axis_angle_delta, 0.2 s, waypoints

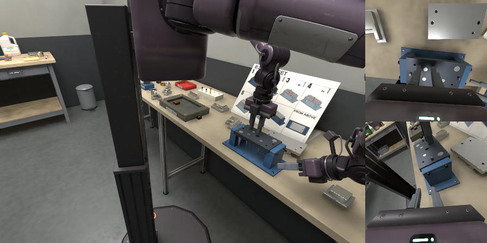R 409 -167 66, -39 72 -57, 92 28 -28, 26. L 389 17 105, 0 0 -100, 48 -88 0, 26. Base. Camera -7 -592 510, 13 86 -49, 99 -15 1

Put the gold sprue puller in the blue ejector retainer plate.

right position: 0.0 0.0 0.0; rotation: -1.00 -0.04 -0.01 0.1
left position: 0.0 0.1 0.7
base: 0.0 0.0 0.0
